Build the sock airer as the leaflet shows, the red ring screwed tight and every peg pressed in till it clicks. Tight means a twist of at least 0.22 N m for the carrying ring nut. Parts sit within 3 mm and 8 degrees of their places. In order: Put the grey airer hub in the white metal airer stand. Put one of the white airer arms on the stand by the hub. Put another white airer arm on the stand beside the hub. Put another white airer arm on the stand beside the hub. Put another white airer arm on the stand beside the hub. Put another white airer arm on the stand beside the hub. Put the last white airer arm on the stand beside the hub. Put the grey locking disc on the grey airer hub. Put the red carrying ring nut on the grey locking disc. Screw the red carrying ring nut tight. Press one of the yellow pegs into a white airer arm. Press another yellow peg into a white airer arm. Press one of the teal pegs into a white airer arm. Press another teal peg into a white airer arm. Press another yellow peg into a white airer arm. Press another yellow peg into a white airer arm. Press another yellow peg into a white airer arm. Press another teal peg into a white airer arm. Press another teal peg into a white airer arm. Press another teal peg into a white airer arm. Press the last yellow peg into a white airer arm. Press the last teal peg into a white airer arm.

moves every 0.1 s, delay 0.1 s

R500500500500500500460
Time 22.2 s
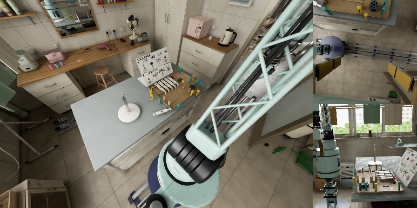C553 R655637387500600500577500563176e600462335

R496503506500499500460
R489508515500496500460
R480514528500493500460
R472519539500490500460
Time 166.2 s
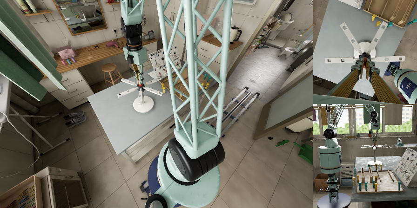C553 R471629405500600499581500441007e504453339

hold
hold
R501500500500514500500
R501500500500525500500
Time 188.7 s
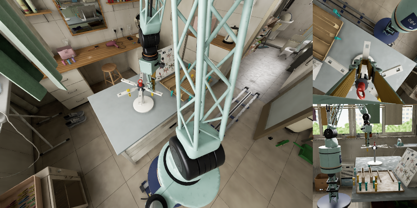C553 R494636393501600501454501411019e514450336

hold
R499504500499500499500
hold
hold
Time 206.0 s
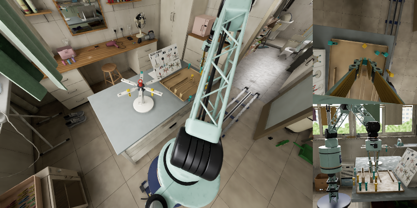C553 R626659507501600500563500422019e588521408

hold
hold
hold
R490496494
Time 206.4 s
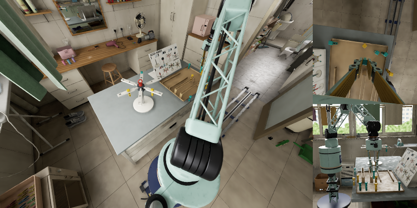C553 R626658507500600500563500422019e588522408

R479491486
R465485477500501499500
R456482473500501500500
R451480469499501500500
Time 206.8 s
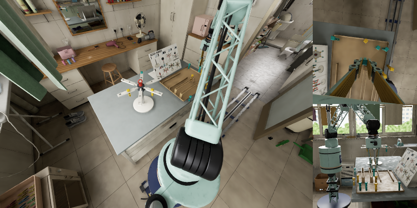C553 R617655501501600501562500422019e582511404

R450479467498501501500
R449480467497501502500
R449480468497501502500
R450480468497501502500
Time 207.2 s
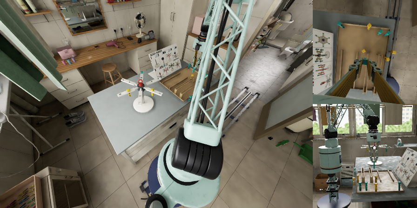C553 R598647488502600503561501421019e569492392

R449480468
R449480468497501502500
R449480468
R449479467498501501500
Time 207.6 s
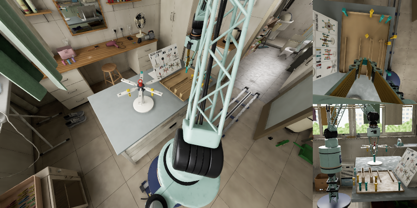C553 R573638472502600503560501420019e555477381

R450480467498502501500
R449480468
R449480468497501502500
R449480468
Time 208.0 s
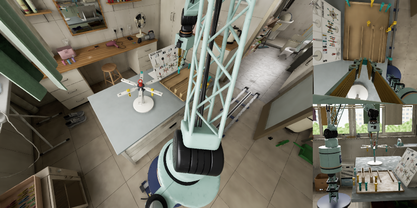C553 R551629457503600503558501418019e543465367

R449480468498501502500
R449480468498501502500
R449480468498501502500
R452481471
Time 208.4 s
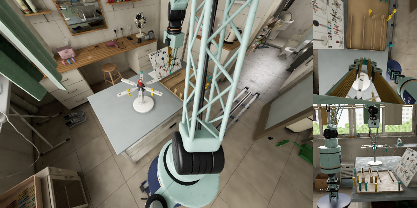C553 R528620443503600503556501417019e532457352

R457484473497501502500
R466494479
R476504486
R487512493
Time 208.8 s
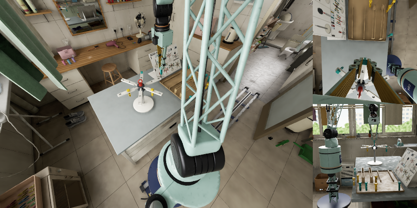C553 R510613431503600502555501417019e524451341

R495515498499501502500
R499510501
R500503500
hold
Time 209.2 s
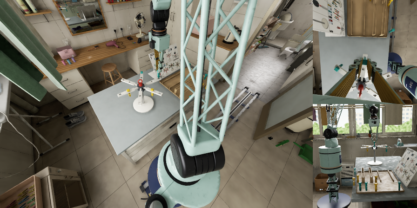C553 R506619428501600501555500416019e523453344

hold
hold
R501504501
R501508501500499501500
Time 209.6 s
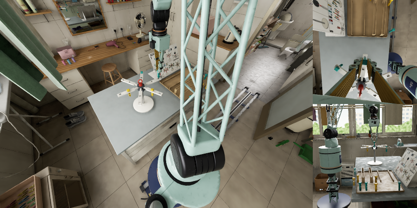C553 R506619428501600501555501416019e523453344

R501509501
R501507500
R500505500501500500500
hold
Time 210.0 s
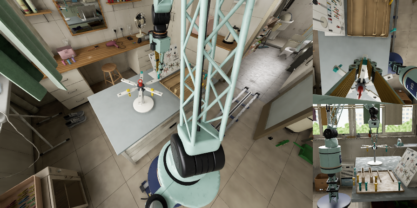C553 R507622429500600501555501417019e523454346

hold
hold
R500511500
R500521500
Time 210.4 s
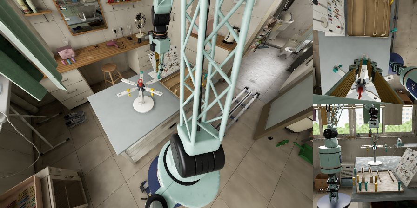C553 R507622429500600502555502417019e523454346

R500525501
R500521499
R501517498501501500500
R501512498501502500500
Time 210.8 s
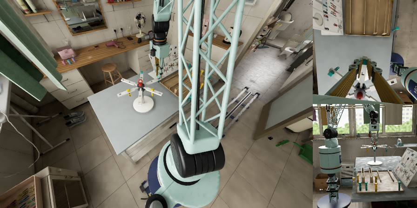C553 R507631429500600501555500417019e521458353

R501510498
R501510499
R501507499
hold
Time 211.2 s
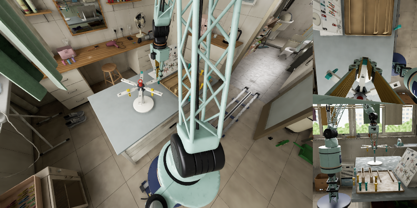C553 R507636429499600502554502416019e521459355

R501506498
hold
hold
R501503498
R501501498500500499514
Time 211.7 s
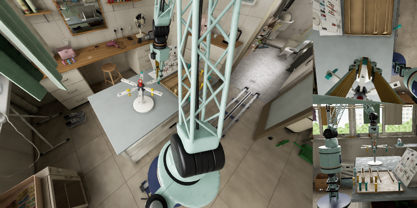C553 R507636429499600502554502416019e521459355

R501500498500500499512
hold
hold
hold
hold
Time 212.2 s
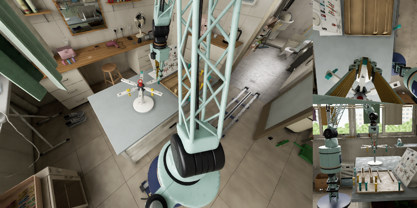C553 R507636428500600502554502416021e521459355

R500500500500500500500
hold
hold
hold
R502489501
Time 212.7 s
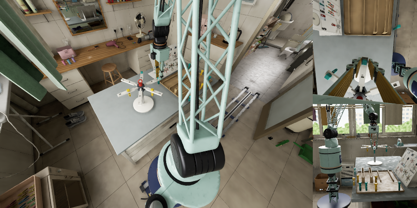C553 R507636428500600502554501416031e521459355

R505479503
R513481508500497500500
R522491517500494500505
R533505525499491500500
